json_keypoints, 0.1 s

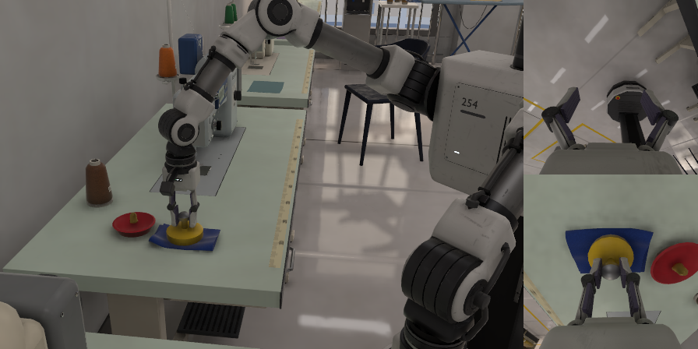R 597 -442 49, 0 0 -100, 70 -72 0, 28. L 680 247 97, 0 0 -100, 0 -100 0, 96. Camera 1109 481 635, -57 -71 -41, -79 62 1
{"right": {"points": [597.6, -442.4, 169.3, 580.4, -425.3, 49.3, 613.9, -459.6, 49.2]}, "left": {"points": [680.2, 247.2, 217.1, 680.0, 189.4, 97.0, 680.0, 305.4, 97.2]}}

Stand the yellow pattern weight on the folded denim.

{"right": {"points": [597.2, -441.8, 169.5, 589.9, -434.8, 49.5, 603.8, -449.2, 49.5]}, "left": {"points": [680.0, 247.2, 217.3, 679.7, 189.5, 97.1, 679.8, 305.5, 97.4]}}
